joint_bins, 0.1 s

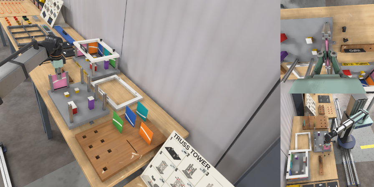R joints 65 96 139 138 0 -96 -143, 361 -664 100, 0 0 -100, 98 -20 0, 3. Torso joints 604. Base. Camera -575 -186 805, 44 -66 -61, -75 -64 15

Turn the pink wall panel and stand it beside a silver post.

128 128 128 128 128 128 128 1 128 128 128 128
